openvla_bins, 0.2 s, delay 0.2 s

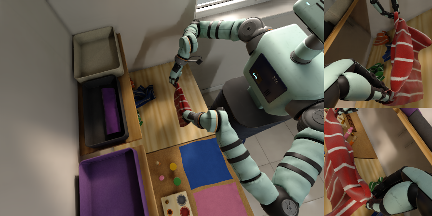R 72 -140 784, 7 40 92, -69 68 -25, 0, tips 15 34 105, 18 49 105, 5 42 107. L 127 59 694, 7 40 92, 83 49 -27, 0, tips 14 -34 106, 19 -42 105, 4 -38 106. Base. Camera 955, -7 -40 -92

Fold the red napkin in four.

129 124 128 128 129 131 0 128 128 128 128 128 128 128 128 128 130 130 125 128 129 131 1 128 128 128 128 128 128 128 128 128 128 128 128
